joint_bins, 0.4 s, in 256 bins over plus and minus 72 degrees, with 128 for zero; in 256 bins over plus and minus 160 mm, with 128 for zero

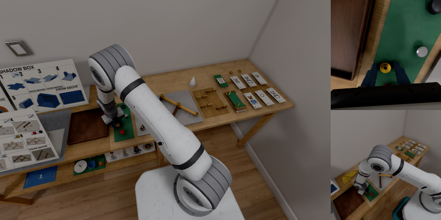R joints -33 54 98 -1 28 10, 525 302 21, 1 0 -100, 40 -92 0, 38. Torso joints 580. Base. Head -14 53. Camera -4 132 803, 58 -14 -80, -24 -97 0

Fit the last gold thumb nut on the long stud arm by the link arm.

128 128 128 128 128 128 60 128 128 128 128 128 128
